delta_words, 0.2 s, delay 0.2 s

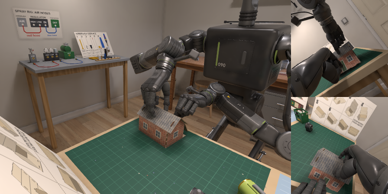R 55 255 504, 14 98 -15, -72 0 -69, 29, tips 15 15 125, 15 75 125, 6 44 75, -10 40 66, -21 39 60. L 120 302 542, -57 68 -46, 53 73 43, 0, tips 21 -44 80, 17 -48 125, 6 -44 74, -10 -41 66, -23 -39 59. Base. Camera 339, 1 38 93, 100 -3 0

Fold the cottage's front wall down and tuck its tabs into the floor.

R left 1 up 15 near 2 tipaway 1 cw 1 tipright 2 open 15t500487499i501514500m500500500r500500500l500500500 L right 0 tipaway 0t500500500i499495502m500500500r500500501l500500500
